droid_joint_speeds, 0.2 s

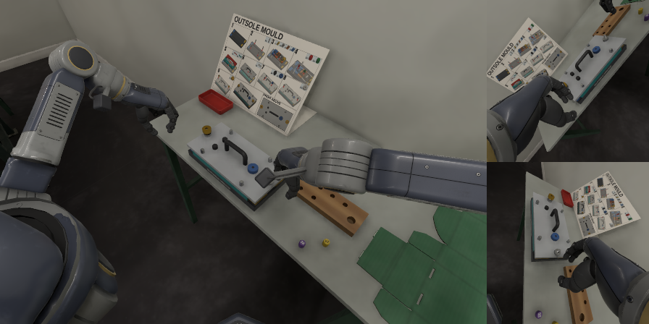R joints 19 96 -99 108 57 -61 69, 437 43 143, 0 1 -100, 85 52 1, 39, tips 15 20 124, 24 74 126, 6 74 126, -10 40 66, -21 40 59. L joints 72 64 -55 79 84 -91 -47, 486 401 163, 0 0 -100, -71 71 0, 24, tips 15 -27 125, 23 -66 125, 7 -66 125, -10 -40 66, -21 -39 59. Torso joints 570. Base. Camera 106 27 607, 60 22 -77, 34 -94 0

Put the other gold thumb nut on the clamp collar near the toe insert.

[0.70, 0.02, -0.06, 0.41, -0.18, -0.11, 0.36, 0.60, 0.000, 0.000, 0.000, 0.000, 0.000, 0.000, 0.000, 0.000, 0.000, 0.000, 0.000, 0.000, 0.000, 0.000, 0.000, 0.00, -0.01, 0.00, 0.00, 0.00, 0.00, 0.00, 0.75, 0.000, 0.000, 0.000, 0.000, 0.000, 0.000, 0.000, 0.000, 0.000, 0.000, 0.000, 0.000, 0.000, 0.000, 0.000, 0.002, 0.000, 0.000, 0.00]
